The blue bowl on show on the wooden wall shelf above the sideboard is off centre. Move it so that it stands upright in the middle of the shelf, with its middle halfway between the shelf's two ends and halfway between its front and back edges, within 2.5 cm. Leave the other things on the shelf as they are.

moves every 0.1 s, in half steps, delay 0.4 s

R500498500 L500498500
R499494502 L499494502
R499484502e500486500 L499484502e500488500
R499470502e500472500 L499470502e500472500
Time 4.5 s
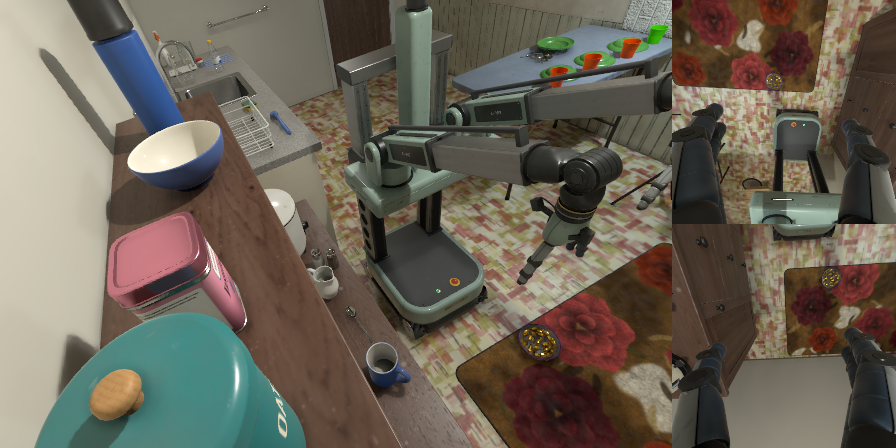C544 R588660362499600500590501544126t500425646i512574647m488574647e578608383 L664653400500600500410500457126t500575645i512426647m488426647e655602420

R500456500e500458500 L500456500e499458498
R500446500e500448500 L500446500e498446499
R500434500e500438500 L500434500e500438500
R499434502e500438500 L499434502e500438500
R499440502e500444500 L499440502e500444500
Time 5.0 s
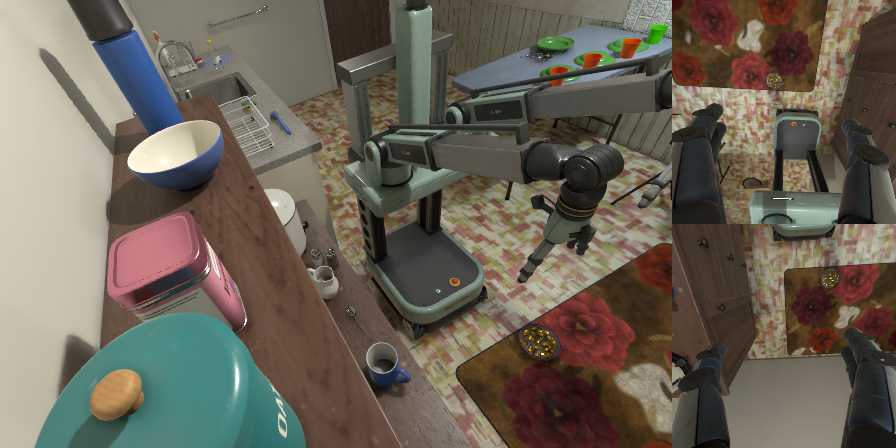C544 R588657362499600500590501544126t500425646i512574647m488574647e578603383 L664649400500600500410500457126t500575645i512426647m488426647e655598420

R499448502e500450500 L500448500e500450500
R500444500e500446500 L500444500e500446500
R500444500e500446500 L500444500e500446500
R500442500e500444500 L499442502e500444500
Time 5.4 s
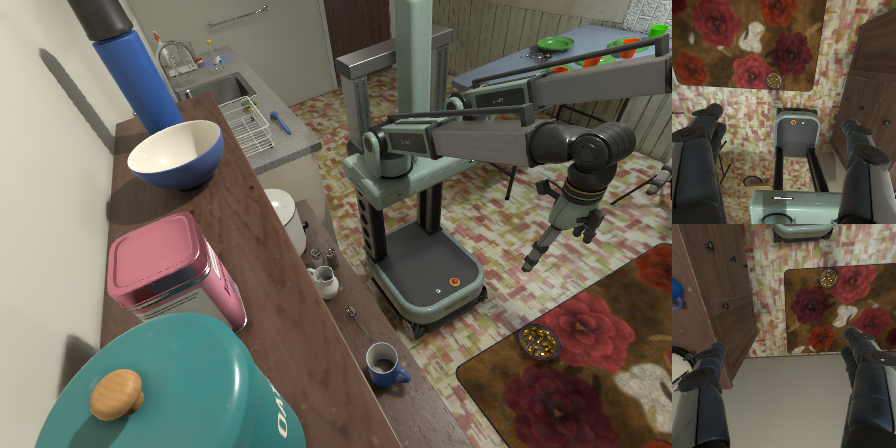C544 R588646362499600500590501544126t500425646i512574647m488574647e578593383 L664639400500600500410500457126t500575645i512426647m488426647e655587420

R499446502e500448500 L499446502e500448500
R499444502e500446500 L500444500e500446500
R499444502e500446500 L500444500e500446500
R500444500e500446500 L500444500e500446500
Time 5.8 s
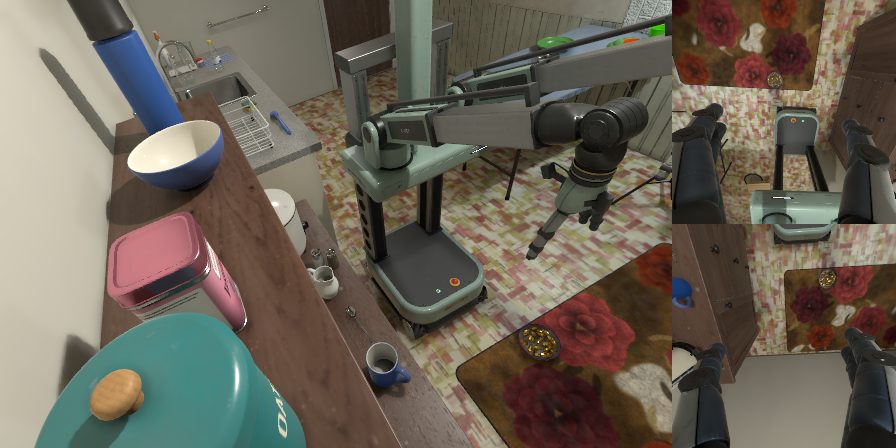C544 R588637362499600500590501544126t500425646i512574647m488574647e578583383 L664629400500600500410500457126t500575645i512426647m488426647e655577420

R500448500e500450500 L498448501e500450500
R500456500e500456500 L498456501e500456500
R500468500e498468499 L500468500e500468500
hold
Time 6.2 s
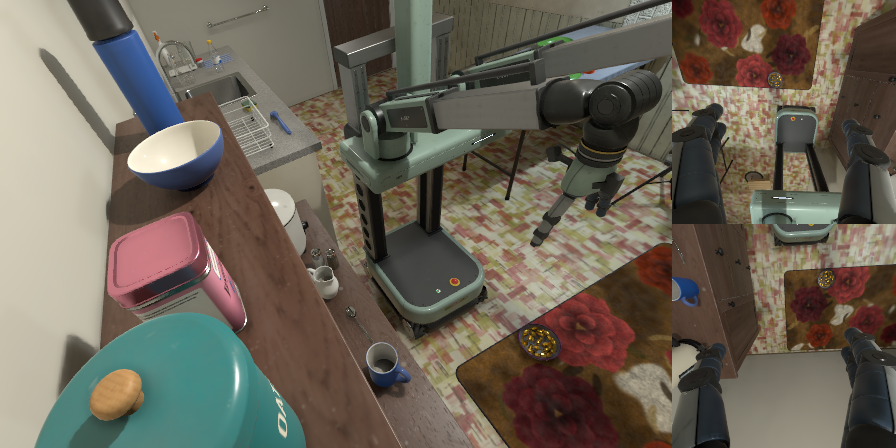C544 R588627362499600500590501544126t500425646i512574647m488574647e578574383 L664620400500600500410500457126t500575645i512426647m488426647e655568420

R499494502
L499496502
hold
hold
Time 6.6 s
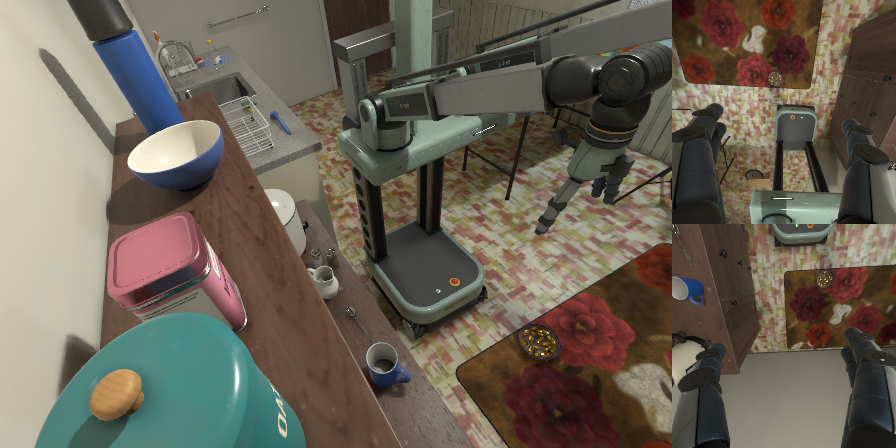C544 R588620362499600501590501544126t500425646i512574647m488574647e578568383 L664613400500600500410500457126t500575645i512426647m488426647e655562420

hold
R496494499t500507500i500492500m500492500
R494492498498500499500t500512500i500488500m500488500
R489488495t500511500i500489500m500489500
R484484491497500497500t500509499i500490499m500490499
R477478487495502496500t500507500i500489500m500489500
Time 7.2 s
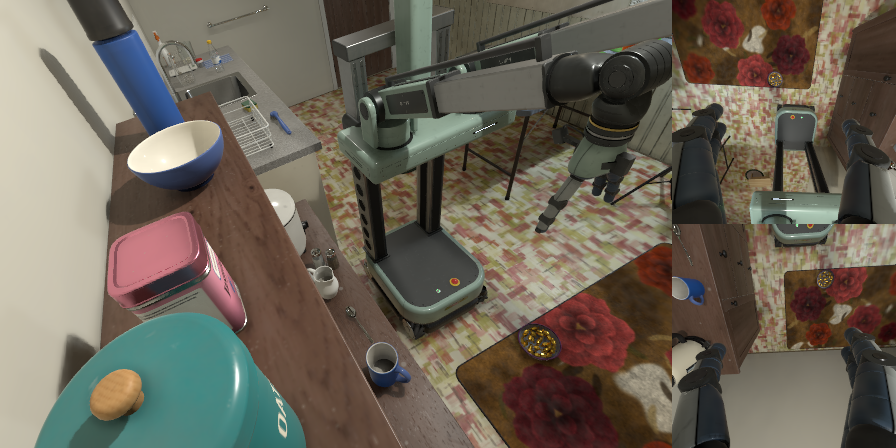C544 R588620362499600500590501544126t500425646i512573647m488573647e578568383 L664613400500600500410500457126t500575645i512426647m488426647e655562420

R471476484493502496500t500506500i500489500m500489500
R464470480493502496500t500506500i500488500m500488500
R458466478491502493500t500507500i500489500m500489500
R452462478491502493500t500507500i500489500m500489500
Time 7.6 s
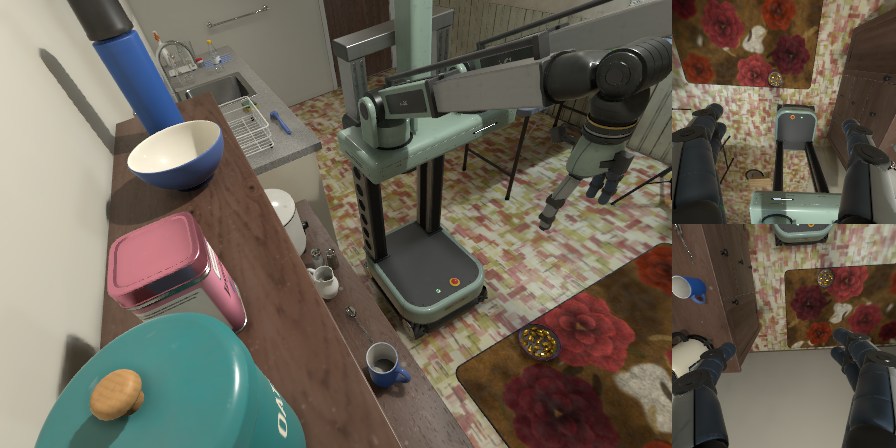C544 R586618361500600499590500544103t500439646i512559647m488559647e575566383 L664613400500600500410500457126t500575645i512426647m488426647e655562420

R446460479489502495500t500508500i500488500m500488500
R444456478489502495500t500509500i500488500m500488500
R440450477487502494500t500509500i500495500m500495500
R434446475487504494500t500509500i500495500m500495500
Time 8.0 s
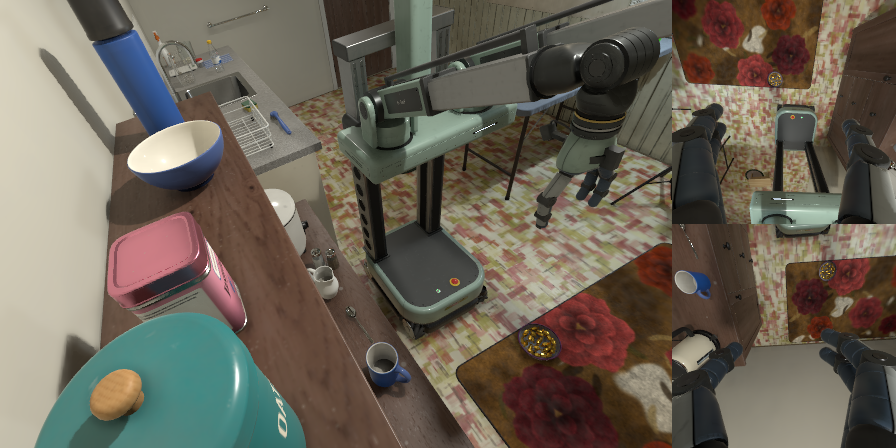C544 R580613357503600494591499543081t500447646i512545647m488545647e568561382 L664613400500600500410500457126t500575645i512426647m488426647e655562420

R429444478485504494500t500509500i500497500m500497500
R424442481485504494500t500502499
R422442482483504495500t500512498i500488498m500488498
R420440482483504495500t500505500i500499500m500499500
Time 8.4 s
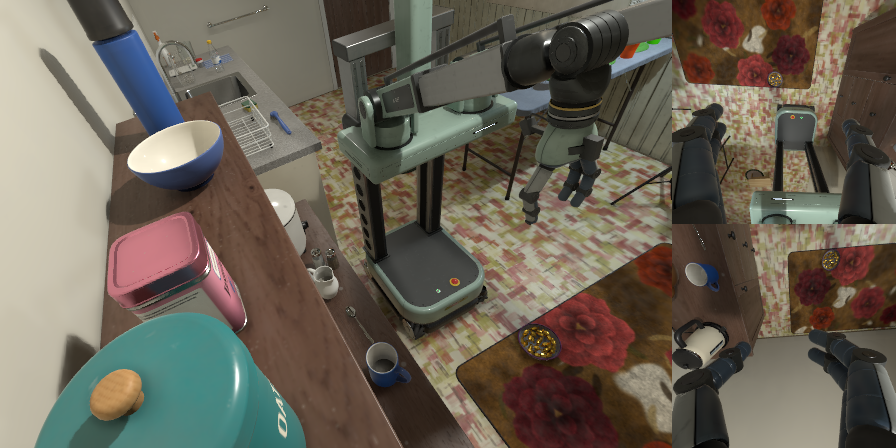C544 R570605353507599488591499541061t500457646i512534647m488534647e557555382 L664613400500600500410500457126t500575645i512426647m488426647e655562420

R417442483482504497500t500505500i500501500m500501500
R414440487482504497500
R411440490482504499500
R405438497482504499500
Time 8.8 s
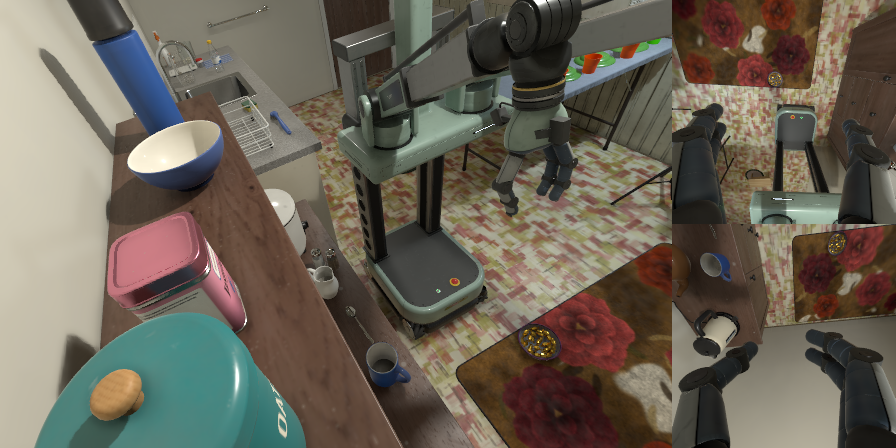C544 R557596349510597478592500539044t500466645i512527646m488527646e544548384 L664613400500600500410500457126t500575645i512426647m488426647e655562420

R402438500482504499500
R399438505481506501500
R400440510481506501500
R401442512482506503500
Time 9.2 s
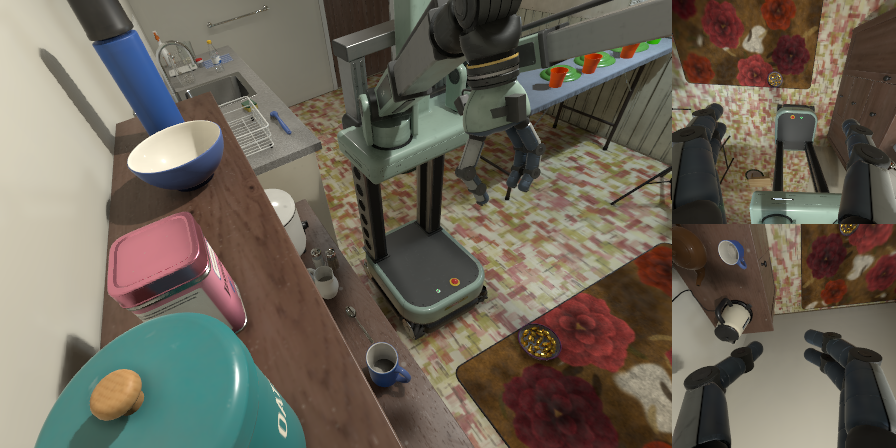C544 R542585346511594468593502537046t500468645i512531647m488531647e531541388 L664613400500600500410500457126t500575645i512426647m488426647e655562420

R403442513482506503500
R405444515482506503500
R406446517484506506500
R407446520484506506500
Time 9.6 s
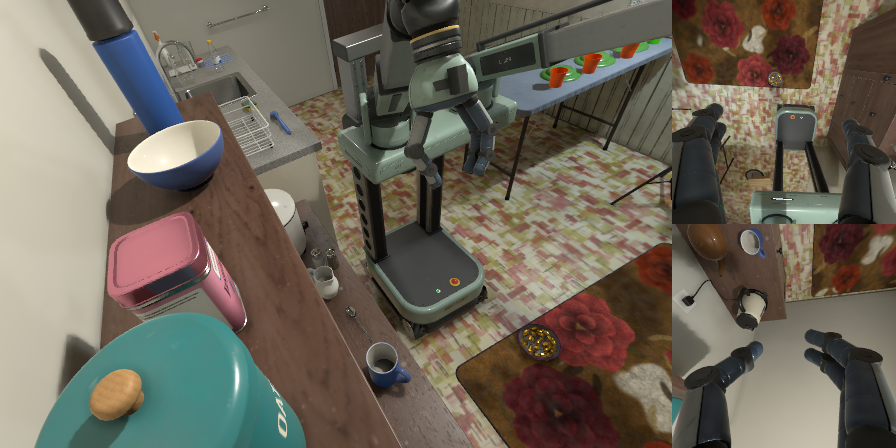C544 R524575347510590457594506534046t500468645i512531647m488531647e516534394 L664612400500600500410500457126t500575645i512426647m488426647e655562420

R406448524486506506500
R408452526486506506500
R409456529488506507500
R411460529488506507500
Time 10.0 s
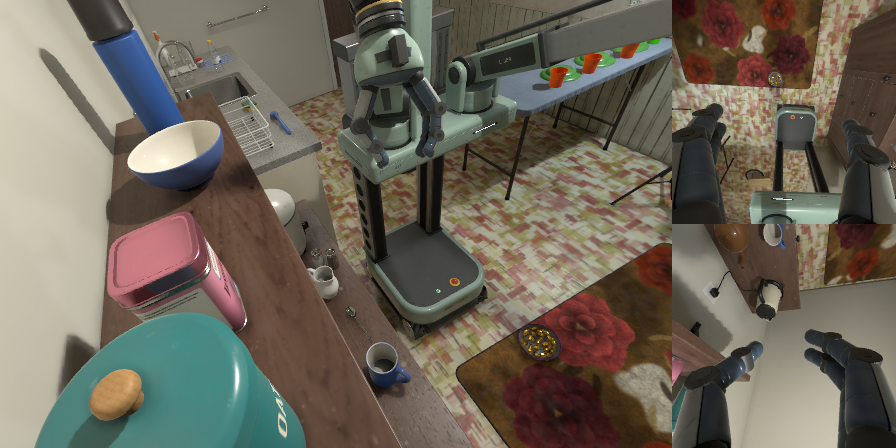C544 R507565349506585448595511530046t500468645i512531647m488531647e504529401 L664612400500600500410500457126t500575645i512426647m488426647e655562420

R411462529489506509500
R415470530492506508500
R421474532492506508500
R424480533494506507500
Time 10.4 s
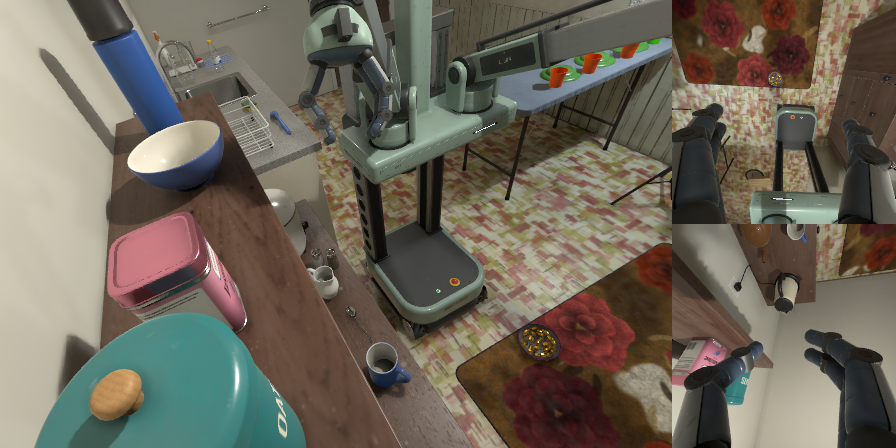C544 R491557353501581441595517525046t500468645i512531647m488531647e493524409 L664612400500600500410500457126t500575645i512426647m488426647e655562420

R426484533496506507500
R431490531498506506500
R436494530498506506500
R440498529498506506500
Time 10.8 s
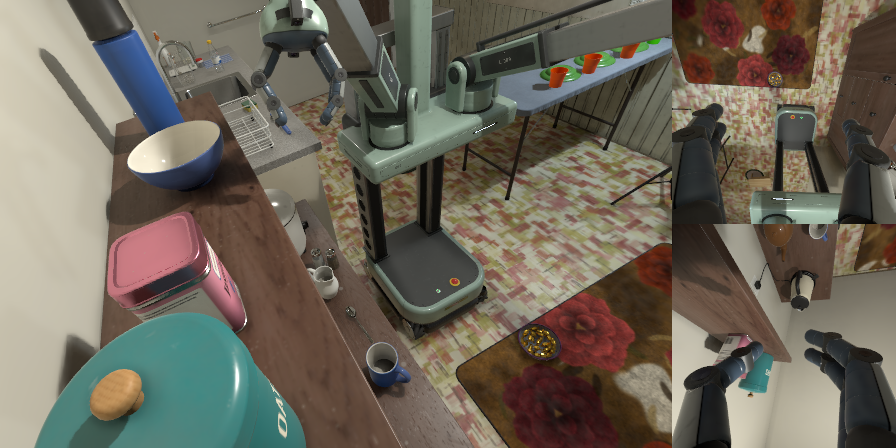C544 R476551358496577436595523521046t500468645i512531647m488531647e483522415 L664612400500600500410500457126t500575645i512426647m488426647e655562420

R442498530
R446500529501504504500
R448500529501504504500
R453502526501504504500
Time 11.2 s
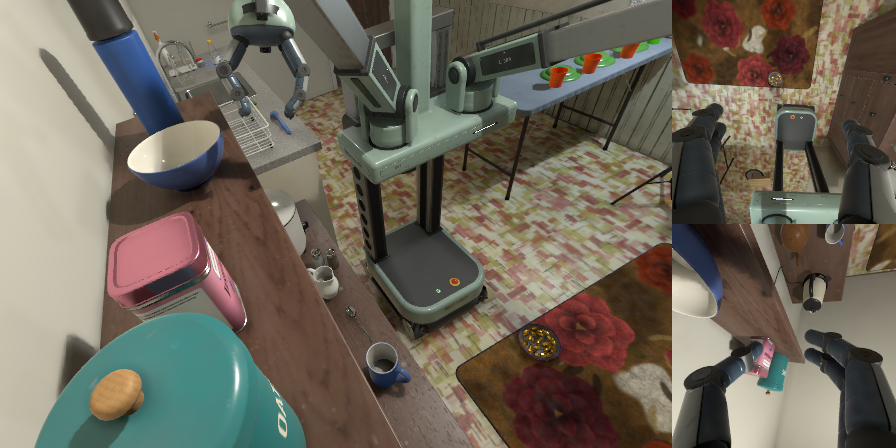C544 R463550364491576436595526517046t500468645i512531647m488531647e476522420 L664612400500600500410500457126t500575645i512426647m488426647e655562420

R460502524499504504500
R466502519
R470500517499502502500
R477500514501502502500
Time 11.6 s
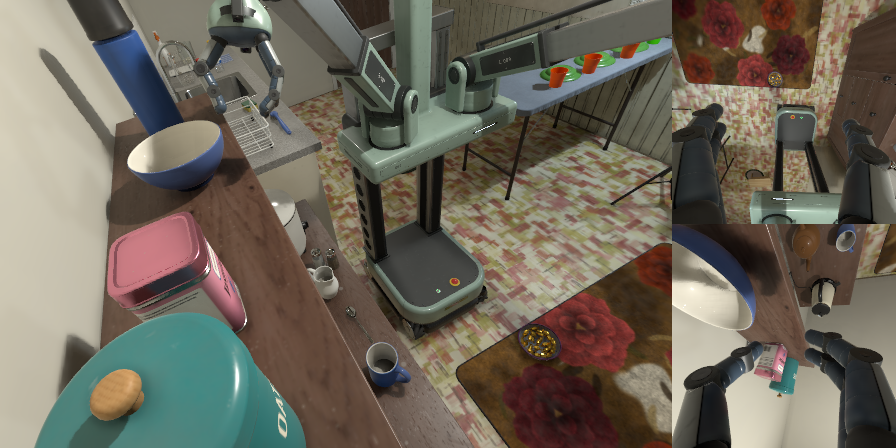C544 R454550369487576436595529515046t500468645i512531647m488531647e469522424 L664612400500600500410500457126t500575645i512426647m488426647e655562420

R482500512501502502500
R487498509
R492496506
hold
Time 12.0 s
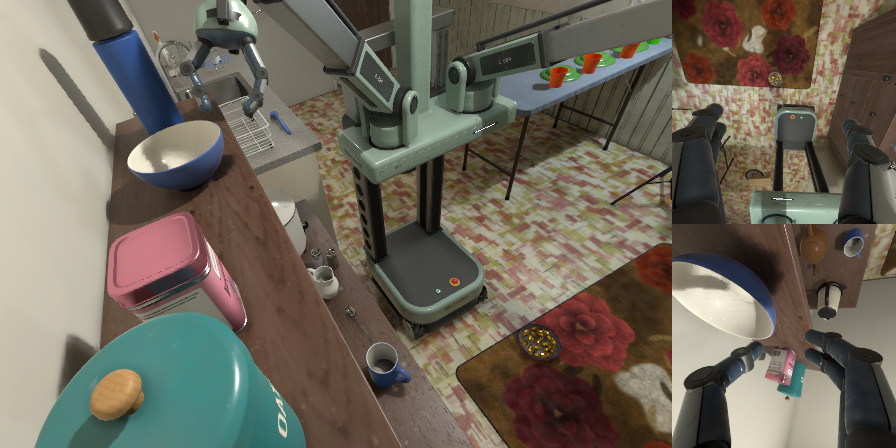C544 R447551372485575436594530514046t500468645i512531647m488531647e465523427 L664612400500600500410500457126t500575645i512426647m488426647e655562420

hold
R501498502
hold
hold
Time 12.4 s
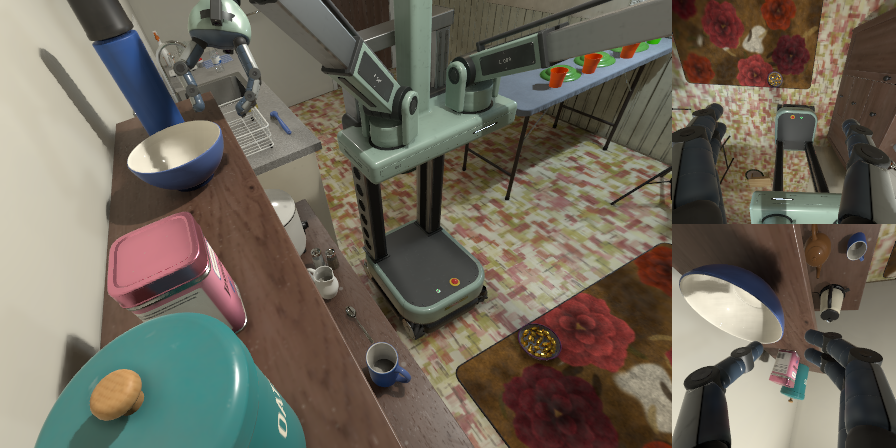C544 R445551374484575436594531513046t500468645i512531647m488531647e464523428 L664612400500600500410500457126t500575645i512426647m488426647e655562420

hold
hold
R502496501
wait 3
R502500499
R501504498499500502500
R499508496
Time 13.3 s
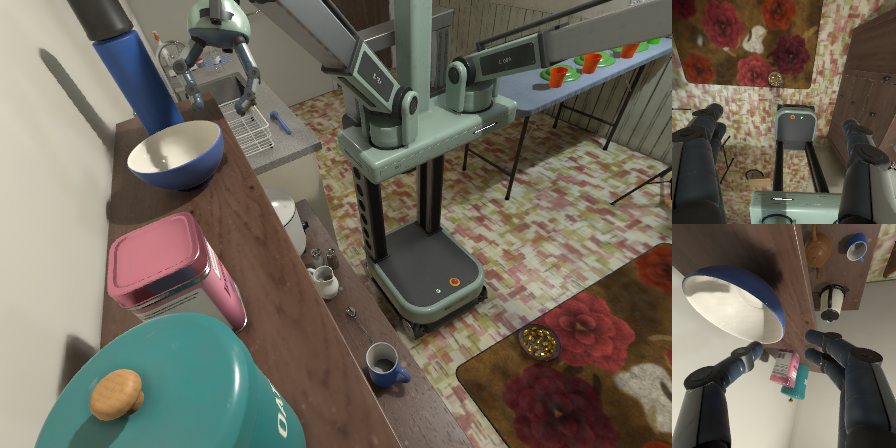C544 R445551374484575436594531513046t500468645i512531647m488531647e464523428 L664612400500600500410500457126t500575645i512426647m488426647e655562420

R498512493
R496516491501500502500
R496520491
R496524491501502504500
R496526491t500505500i500495500m500495500
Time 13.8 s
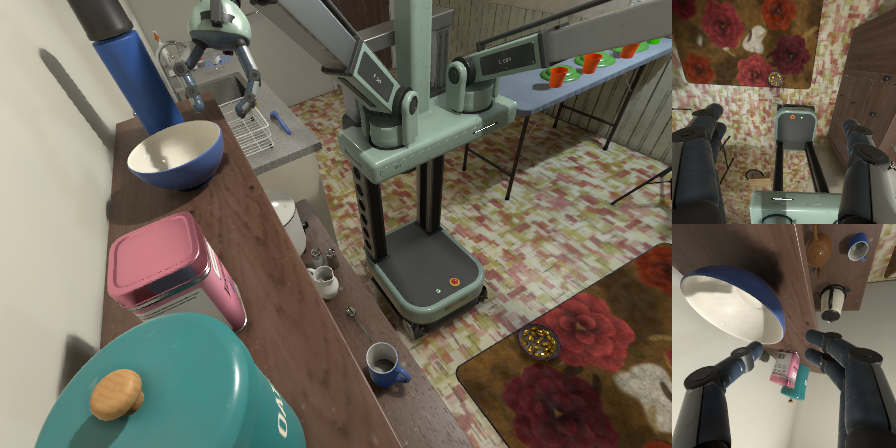C544 R445552373483575436594532513046t500468645i512531647m488531647e464524427 L664612400500600500410500457126t500575645i512426647m488426647e655562420

R494526490t500510500
R495526488499500502500t500504500i500495500m500495500
R495524488501500504500t500504500i500495500m500495500
R495522488t500503500i500495500m500495500
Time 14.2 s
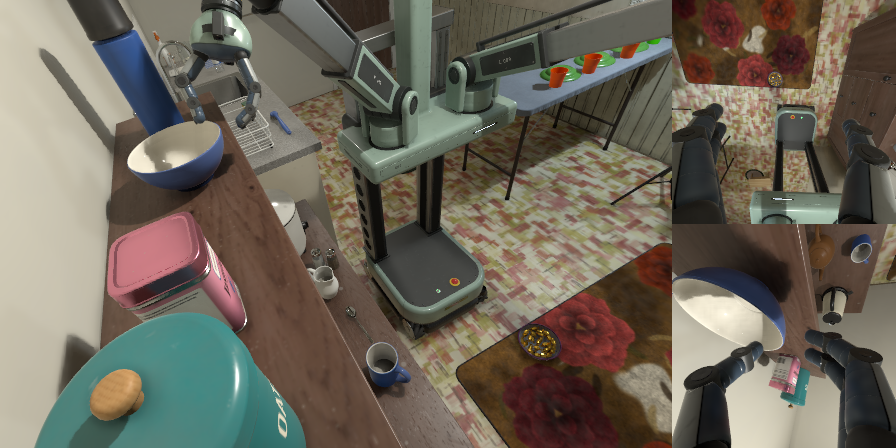C544 R444556371482575437593533512044t500469645i512530647m488530647e465528426 L664612400500600500410500457126t500575645i512426647m488426647e655562420

R496520491i500498500m500498500
R496518491499500502500t500513496i500491497m500491497
R498512493499500502500t500504499i500496499m500496499
R497508495t500511496i500490497m500490497
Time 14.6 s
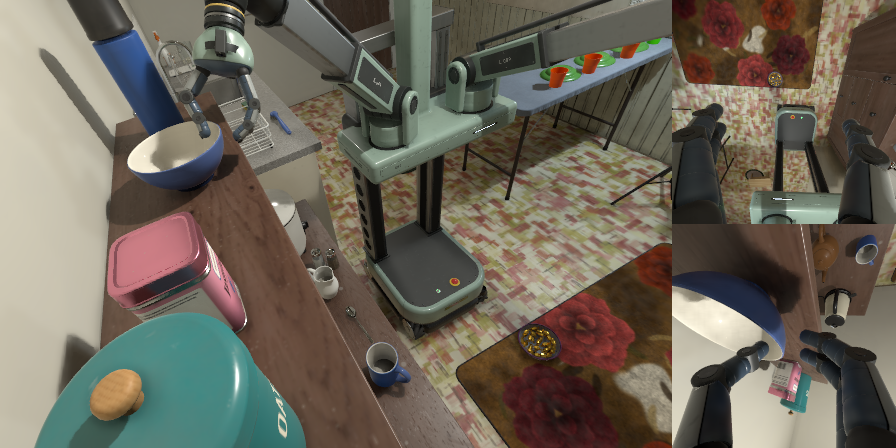C544 R442561369480575437593535513030t500476645i512523647m488523647e465532424 L664612400500600500410500457126t500575645i512426647m488426647e655562420

Rt500494503i500503502m500503502
hold
Rt500492503
Rt500504501i500496501m500496501
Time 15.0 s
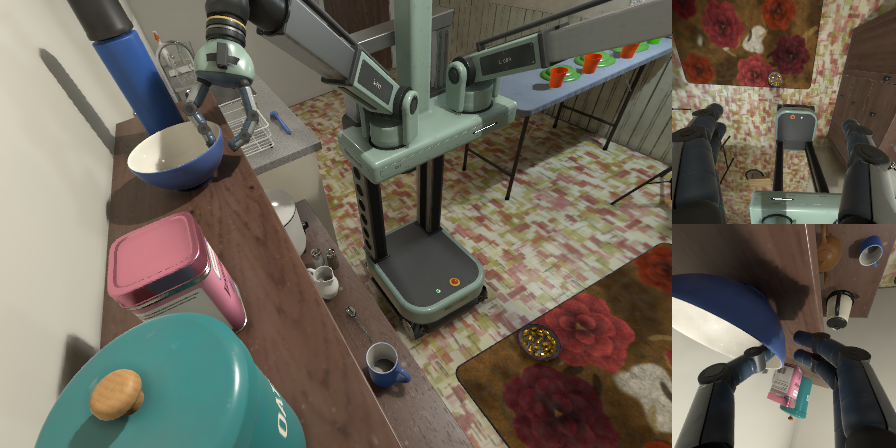C544 R442564368479575437592536512016t500484643i512517645m488517645e464535423 L664612400500600500410500457126t500575645i512426647m488426647e655562420

Rt500506500i500495500m500495500
Ri500494500m500494500
Rt500506500i500494500m500494500
Rt500506500i500494500m500494500
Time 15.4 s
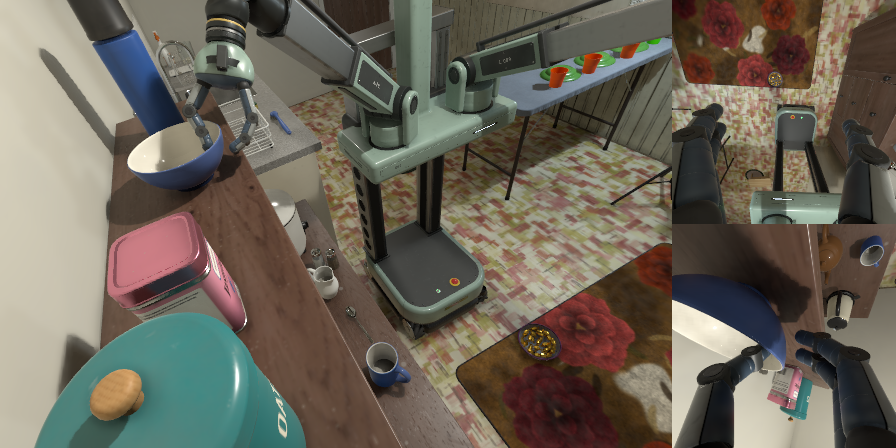C544 R442564368479575437592536512021t500481646i512519647m488519647e464535423 L664612400500600500410500457126t500575645i512426647m488426647e655562420

Rt500506500i500494500m500494500
Rt500506500i500494500m500494500
Rt500502499i500498499m500498499
Rt500512494i500491496m500491496
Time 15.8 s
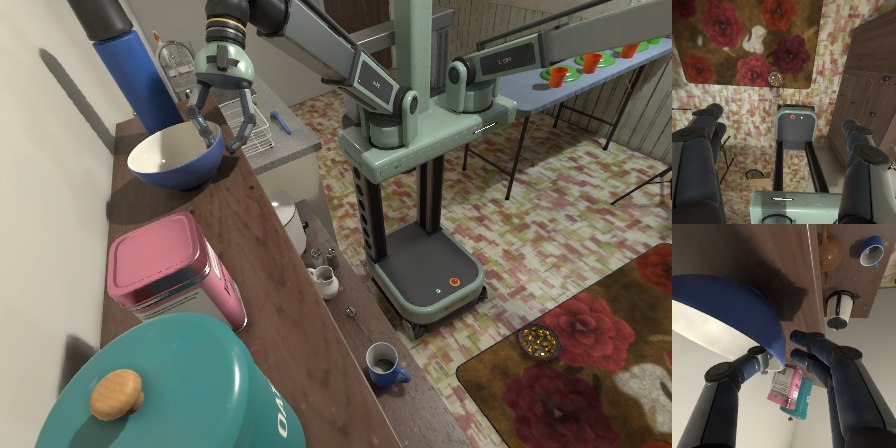C544 R442564368479575437592536512008t500487646i512513647m488513647e464535423 L664612400500600500410500457126t500575645i512426647m488426647e655562420

Rt500523487i500482491m500483491
Rt500529481i500477487m500478488
hold
Rt500528482i500478488m500478489
hold
Rt500527483
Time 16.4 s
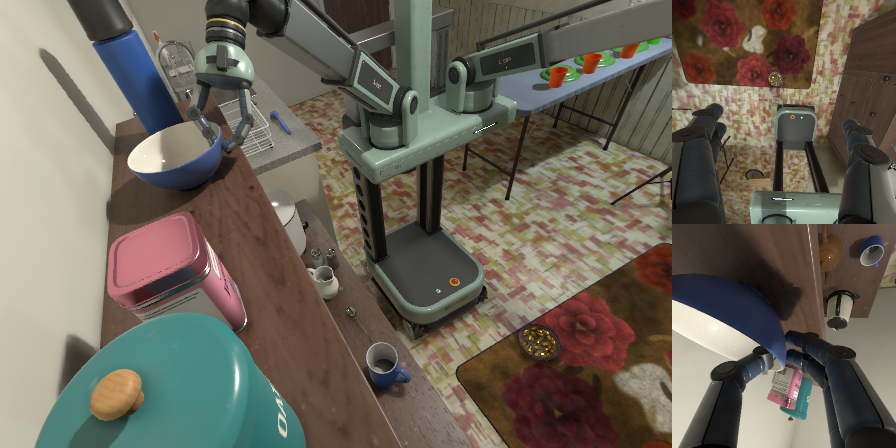C544 R442564367480575437592536513000t500492645i512508646m488508646e464535423 L664612400500600500410500457126t500575645i512426647m488426647e655562420

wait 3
R501494502
R501492502
R501486502
R502482501
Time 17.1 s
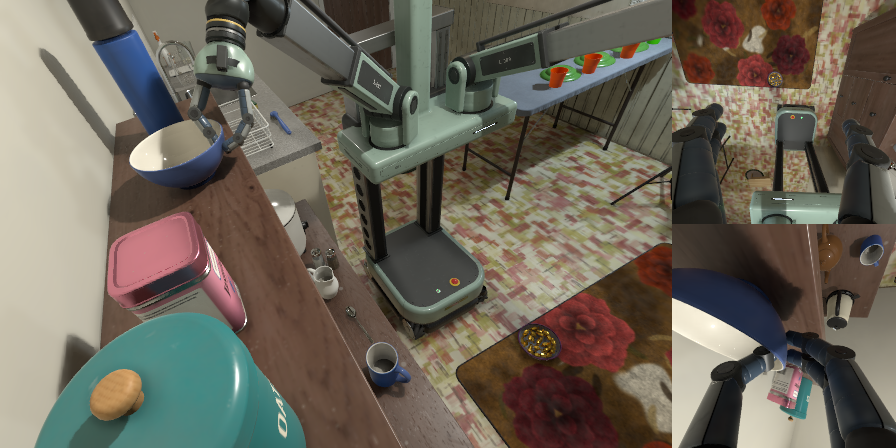C544 R442564367480575436593536512000t500492645i512508646m488508646e464535423 L664612400500600500410500457126t500575645i512426647m488426647e655562420

R502480499
R501478498
R502478494
R502478492
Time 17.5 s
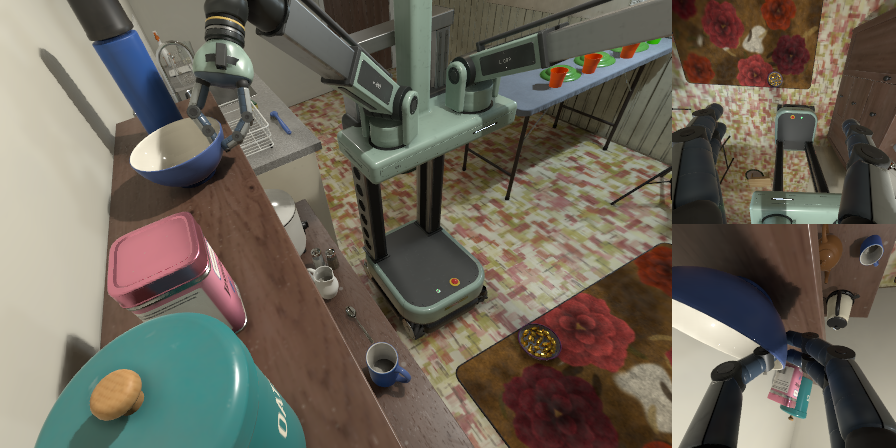C544 R442563368480575437593536513000t500493644i512508646m488508646e464534423 L664612400500600500410500457126t500575645i512426647m488426647e655562420

R503482490
R503486488
R504490485
R503494482
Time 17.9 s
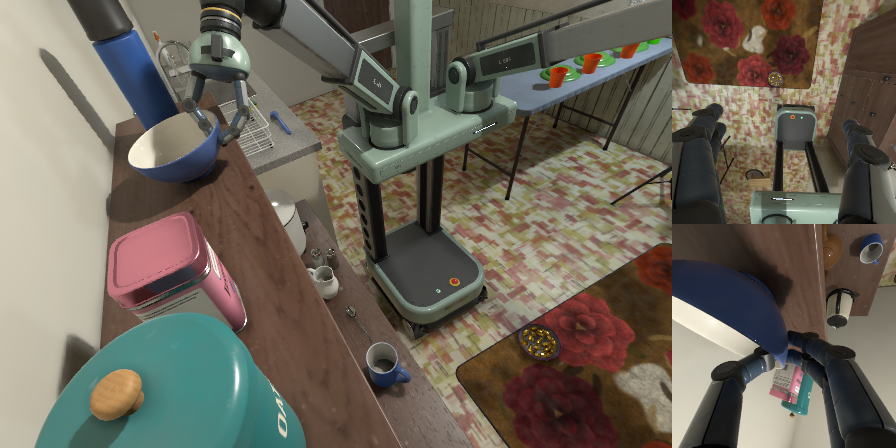C544 R442560367480575437593535512000t500493644i512508646m488508646e464531422 L664612400500600500410500457126t500575645i512426647m488426647e655562420

R503496480499500504500
R502498480
R502498478
R503496476
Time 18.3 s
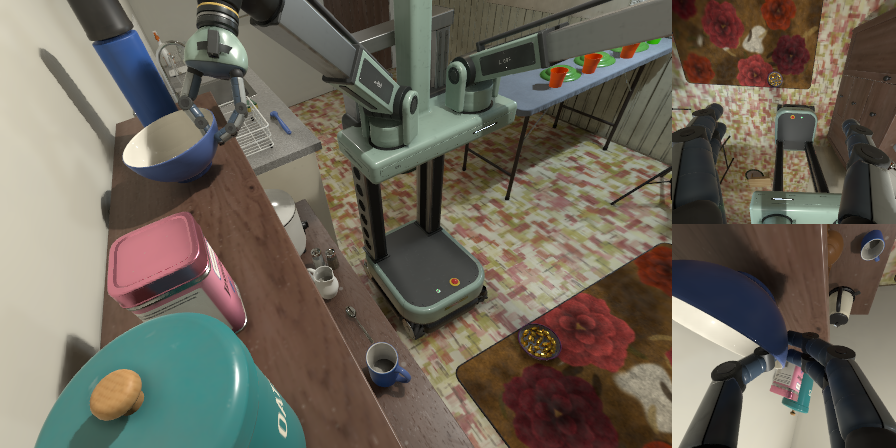C544 R442558364480575437593535513000t500493644i512508646m488508646e464529419 L664612400500600500410500457126t500575645i512426647m488426647e655562420

R504496476
R504496476
R504498476
R502498478t500526485i500477488m500477488
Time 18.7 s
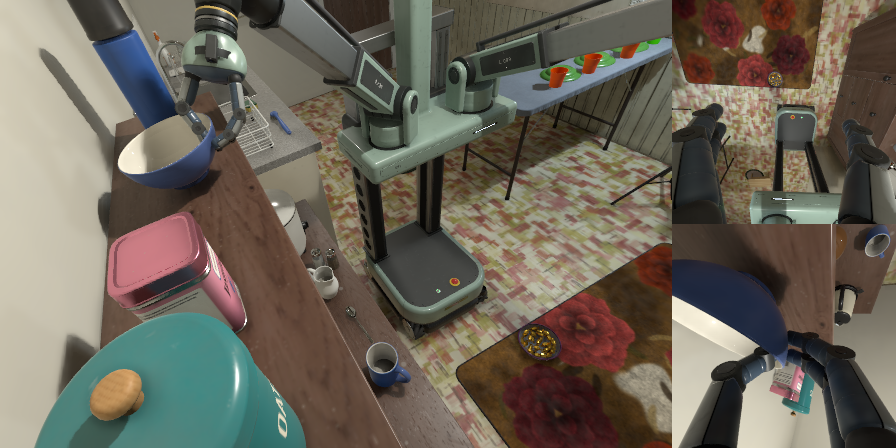C544 R442559359479575437592536512000t500493644i512508646m488508646e464530415 L664612400500600500410500457126t500575645i512426647m488426647e655562420

R502500478
R503500480
R505500481
R504500485
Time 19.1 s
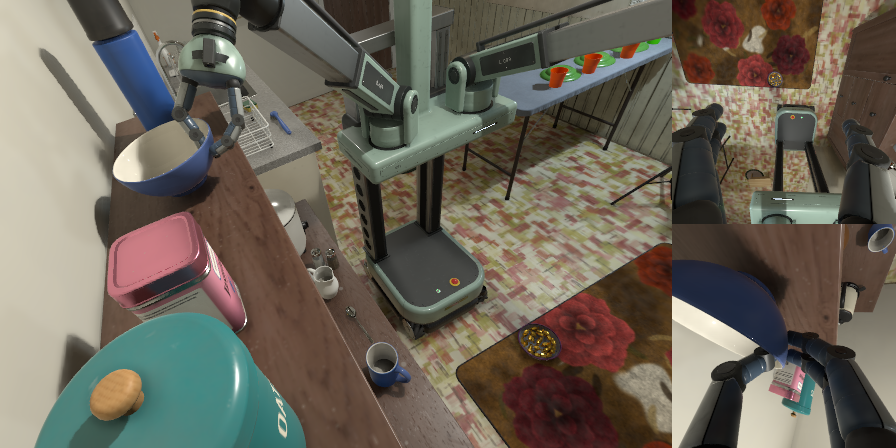C544 R442559355479574437592536512000t500493644i512508646m488508646e464530411 L664612400500600500410500457126t500575645i512426647m488426647e655562420

R504500487
R501500490
R500500492
hold
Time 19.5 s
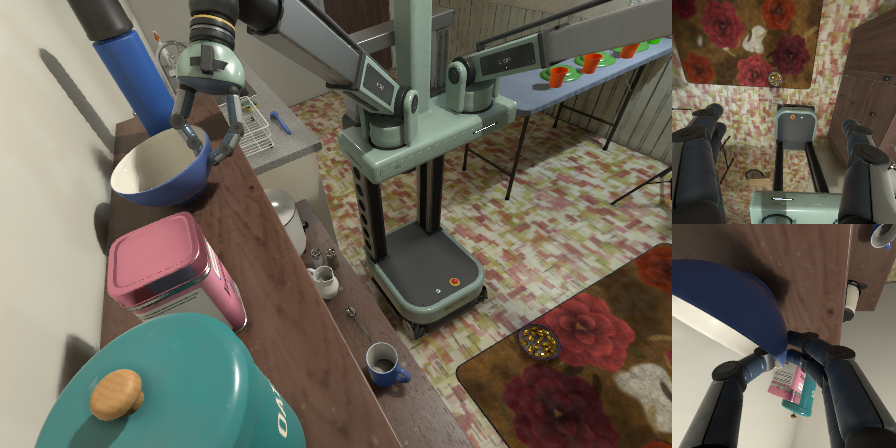C544 R443560351479575437592536512000t500492645i512508646m488508646e464530408 L664612400500600500410500457126t500575645i512426647m488426647e655562420

hold
hold
hold
R503498503
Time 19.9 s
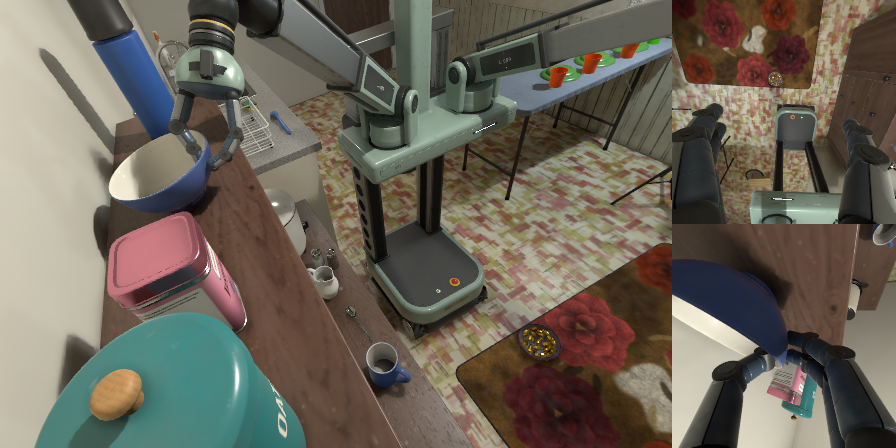C544 R442560349479574437592536512000t500492645i512508646m488508647e464531406 L664612400500600500410500457126t500575645i512426647m488426647e655562420

R503500503
R502502501499500504500
R502502501496500507500
R502502499496500507500
R502502501495500509500
R502502499493500509500
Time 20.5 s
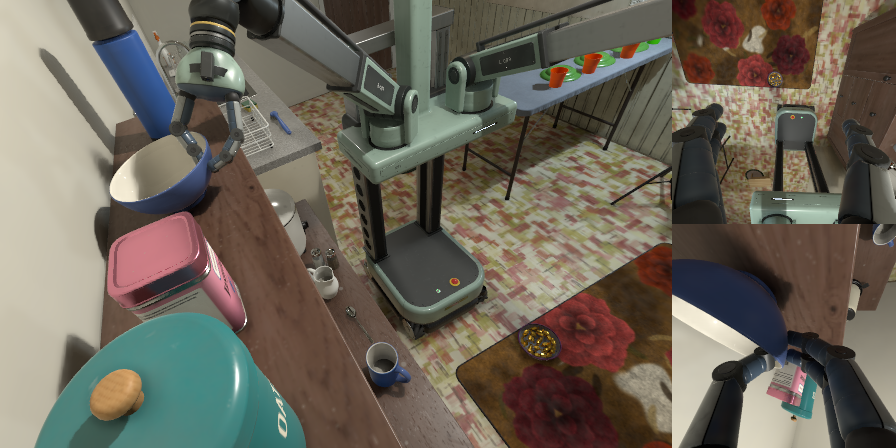C544 R443561349479574436592537512000t500492645i512508646m488508646e465531406 L664612400500600500410500457126t500575645i512426647m488426647e655562420

R504502501493500509500
R504502499493500509500
R504502501496500507500
R502502499496500507500
